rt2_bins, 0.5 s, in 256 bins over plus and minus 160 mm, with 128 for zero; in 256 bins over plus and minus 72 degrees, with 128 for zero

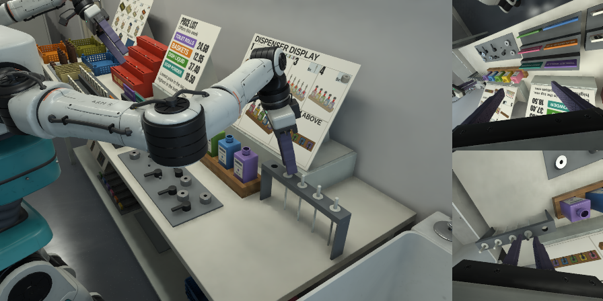R 476 -540 973, 19 -18 -97, 69 72 0, 30. L 540 174 1090, 21 -60 -77, 41 77 -48, 128. Base. Camera -177 -895 1445, 66 55 -51, 64 -77 0

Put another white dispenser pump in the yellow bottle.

0 128 128 118 128 128 128 204 128 128 128 128 128 128 0 128 128 128
